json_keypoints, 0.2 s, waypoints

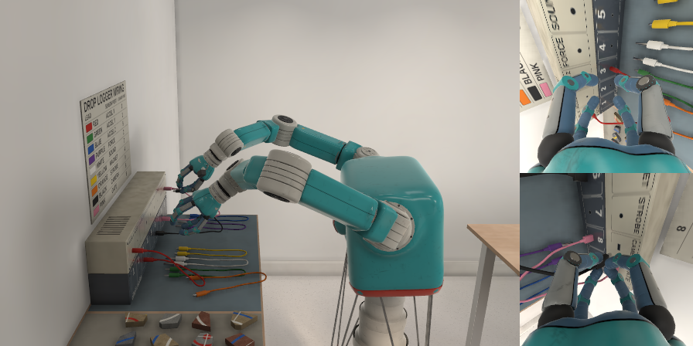R 659 -64 149, 72 9 -69, 57 -64 51, 7, tips 0 -16 122, 7 0 117, 0 5 116, -17 0 122. L 589 195 136, 76 11 -64, -35 -76 -54, 35, tips 0 24 123, 24 0 123, 0 -25 123, -24 0 123. Base. Camera 237 1364 650, 11 -95 -29, -99 -12 2
{"right": {"points": [572.2, -75.5, 231.6, 651.0, -55.7, 142.3, 666.4, -73.0, 156.2], "thumb": [0.0, -15.8, 121.7], "index": [6.8, 0.0, 117.1], "middle": [0.0, 4.6, 116.5], "ring": [-16.8, 0.0, 122.2]}, "left": {"points": [497.8, 181.9, 212.6, 579.3, 174.3, 120.6, 598.5, 216.6, 150.7], "thumb": [0.0, 24.1, 122.8], "index": [24.4, 0.0, 123.3], "middle": [0.0, -24.6, 123.3], "ring": [-24.2, 0.0, 123.3]}, "base": [0.0, 0.0, 0.000]}

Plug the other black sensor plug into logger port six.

{"right": {"points": [590.6, -78.9, 227.1, 671.1, -60.9, 139.4, 682.7, -73.6, 149.7], "thumb": [0.0, -2.4, 114.5], "index": [-2.5, 0.0, 111.9], "middle": [0.0, -2.7, 111.5], "ring": [6.9, 2.0, 107.4]}, "left": {"points": [498.0, 181.9, 212.3, 579.6, 174.4, 120.3, 598.7, 216.6, 150.4], "thumb": [0.0, 23.8, 122.8], "index": [24.7, 0.0, 123.4], "middle": [0.0, -24.1, 123.3], "ring": [-24.4, 0.0, 123.4]}, "base": [0.2, 0.0, 0.000]}
